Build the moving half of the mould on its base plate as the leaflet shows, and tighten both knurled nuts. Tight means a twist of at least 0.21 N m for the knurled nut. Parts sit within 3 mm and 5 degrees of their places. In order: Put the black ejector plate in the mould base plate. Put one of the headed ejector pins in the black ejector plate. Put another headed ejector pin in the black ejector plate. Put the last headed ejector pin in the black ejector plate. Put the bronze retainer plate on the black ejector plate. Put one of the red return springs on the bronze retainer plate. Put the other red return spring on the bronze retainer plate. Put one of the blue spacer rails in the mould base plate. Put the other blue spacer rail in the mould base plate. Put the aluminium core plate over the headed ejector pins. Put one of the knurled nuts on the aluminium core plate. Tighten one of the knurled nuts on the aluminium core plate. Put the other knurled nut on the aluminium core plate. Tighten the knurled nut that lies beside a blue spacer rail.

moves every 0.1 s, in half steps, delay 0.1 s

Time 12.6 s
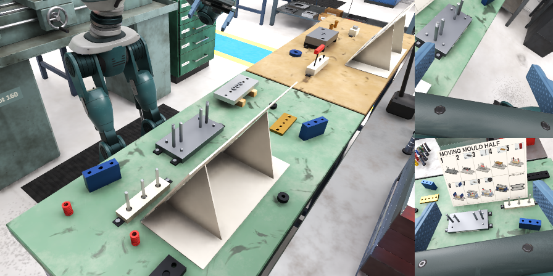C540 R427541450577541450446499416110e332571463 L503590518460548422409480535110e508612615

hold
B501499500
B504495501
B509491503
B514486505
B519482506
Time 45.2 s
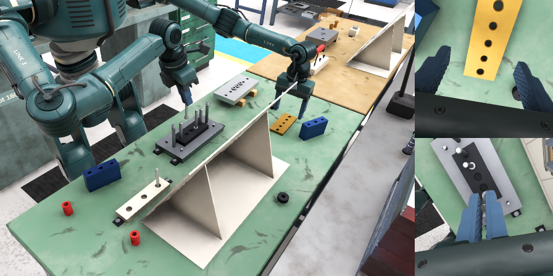C540 R495625447522596518563500422007e435590383 L576648474500600500418500557076e523593527

R509564520500496498500
R503556507
R500532500
R500510498
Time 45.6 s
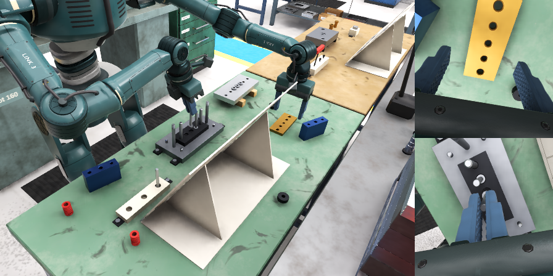C540 R497637451522596519566500424007e434595386 L576648474500600500418500557076e523593527

hold
hold
R500504502
R500508502
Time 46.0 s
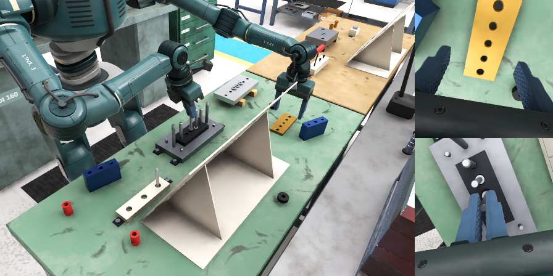C540 R497638451522596519565500424007e434595386 L576648474500600500418500557076e523593527

R500512502
R500512500
R500512500
R500512500
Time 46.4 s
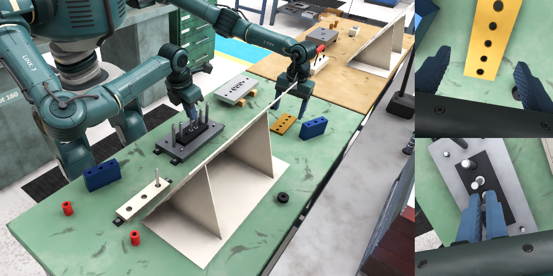C540 R497640451523596519565500424007e434596386 L576648474500600500418500557076e523593527

hold
hold
hold
R500506500500500502515
R500506500500500502513
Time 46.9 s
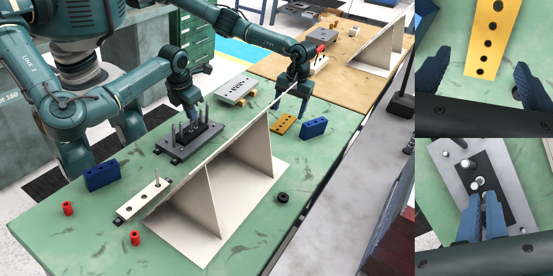C540 R497640451522596519565500424007e434596386 L576648474500600500418500557076e523593527

R500504500500500500500
hold
R500490500
R500474500
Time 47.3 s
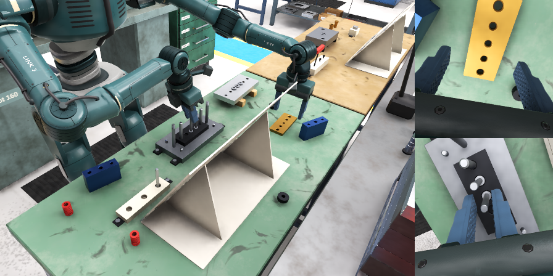C540 R497641451522596519565500424020e434596386 L576648474500600500418500557076e523593527

R500458498
R499446496
R492448485500502500500
R489458466500506500500
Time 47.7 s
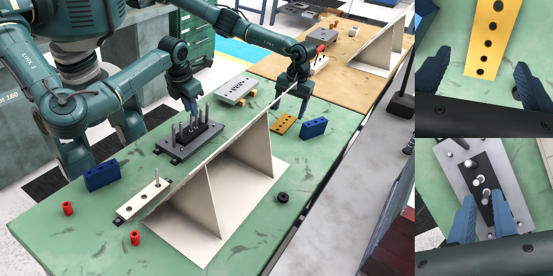C540 R496631451522596519565500424020e435592384 L576648474500600500418500557076e523593527

R483476447500514500514
R478492430500526500500
R473504419500534500500
R471512417500536498500
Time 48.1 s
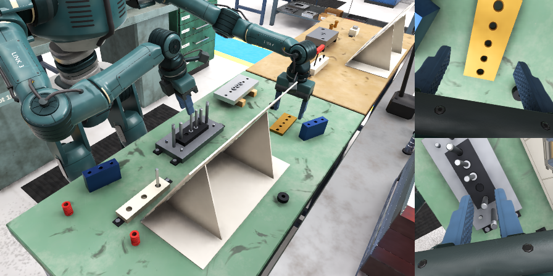C540 R492627438525596516554500416034e426591376 L576648474500600500418500557076e523593527

R472516415500536498500
R472516413500538500500
R472516415500538500500
R473516417500536498500
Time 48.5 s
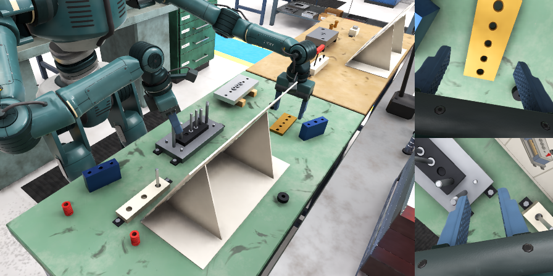C540 R486631420529595508529500404034e411592368 L576648474500600500418500557076e523593527

R473516417500536498500
R471516417500534500500
R476514428500526500500
R482510445500516500500
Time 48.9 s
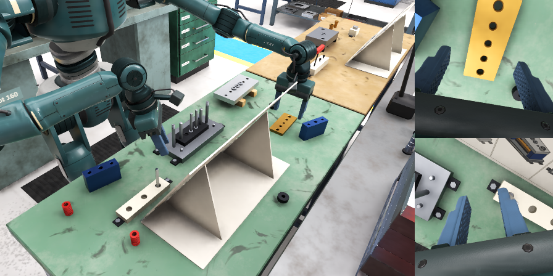C540 R480634402531595501503500400034e397591364 L576648474500600500418500557076e523593527

R489506466
R496502487500502500500
hold
R500500502
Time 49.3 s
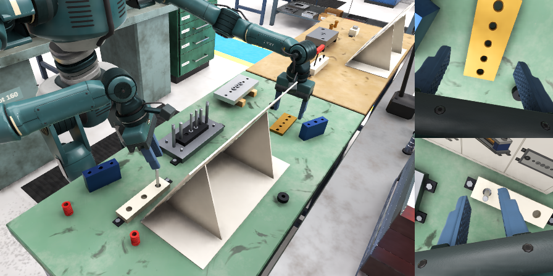C540 R478635396531595500498500400034e394590363 L576648474500600500418500557076e523593527

hold
hold
R500516500
R500532500
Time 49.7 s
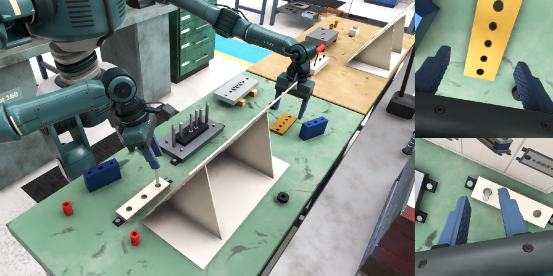C540 R478636396531595500498500400034e394591363 L576648474500600500418500557076e523593527

R500542500
R500544500
R500536500
R500524500
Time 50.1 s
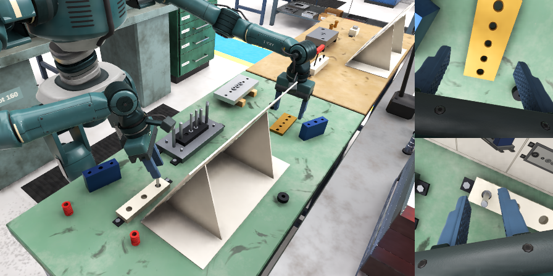C540 R478645396531595500498500400034e393594365 L576648474500600500418500557076e523593527

R502512498
hold
hold
R498498500500500500466
hold
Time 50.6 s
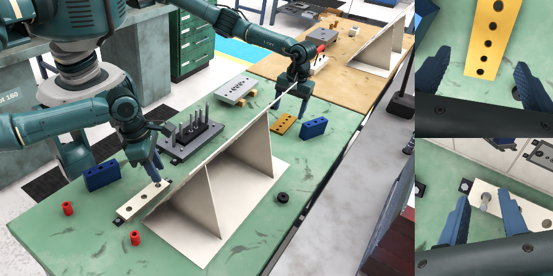C540 R478646396531595500498500400034e393594365 L576648474500600500418500557076e523593527

R500500500
hold
hold
hold
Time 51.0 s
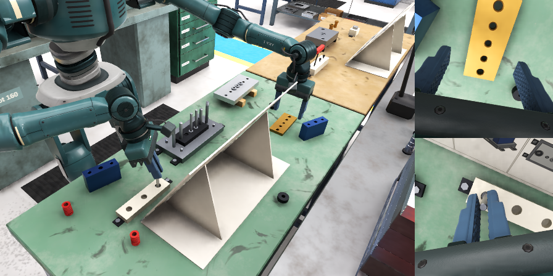C540 R478646396531595500498500400007e393594365 L576648474500600500418500557076e523593527

R500496500
R500480500
R500460502
R503444510
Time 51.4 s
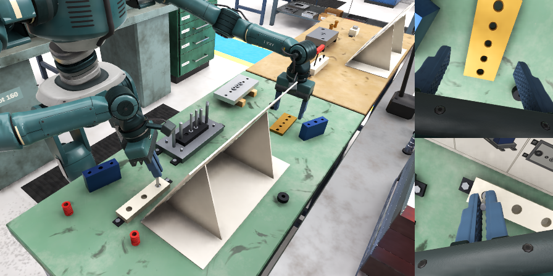C540 R478644396531595500498500400007e393593364 L576648474500600500418500557076e523593527

R507438523500496500500
R512440540500486500500
R517448553500476502500
R517462553500476502500
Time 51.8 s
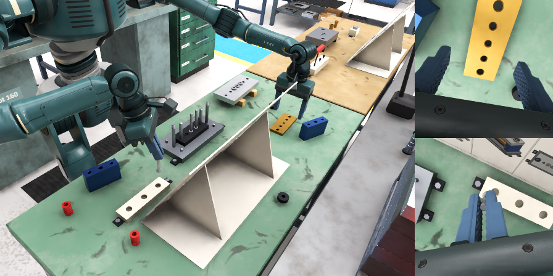C540 R480631402531595502505500400007e400590364 L576648474500600500418500557076e523593527

R512476542500482500500
R507488523500490500500
R501496508500496500500
hold
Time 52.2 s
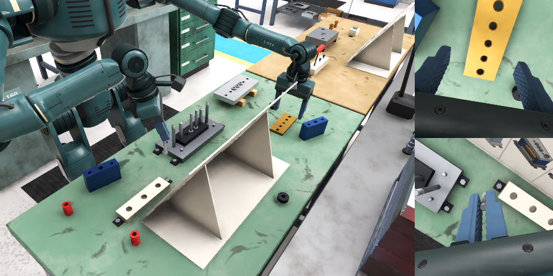C540 R482626410530595505516500401007e405589365 L576648474500600500418500557076e523593527

hold
R508492517500492500500
R512484540500484500500
R519474563500474500500
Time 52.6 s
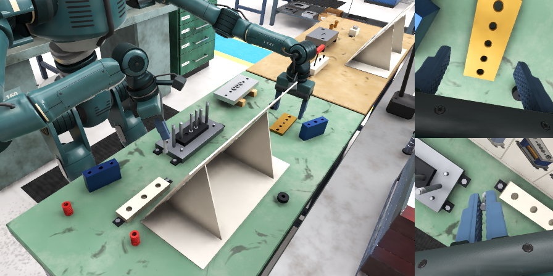C540 R483625412530595506521500402007e408589366 L576648474500600500418500557076e523593527

R523468576500468500500
R524470584500464500500
R526478585500466500500
R523492576500470500500
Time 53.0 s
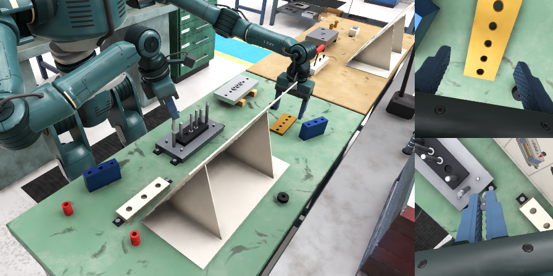C540 R488619429528595513543500410007e423587372 L576648474500600500418500557076e523593527

R519506565500472500500
R514522555502476500500
R512536544502478500500
R510554532500484500500
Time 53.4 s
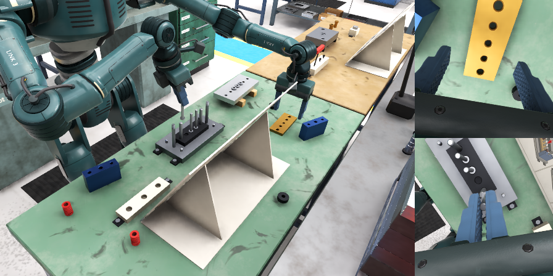C540 R492622442524595519560500420007e431589378 L576648474500600500418500557076e523593527

R507566521500490498500
R503564510500494498500
R500554502500498500500
R500530500
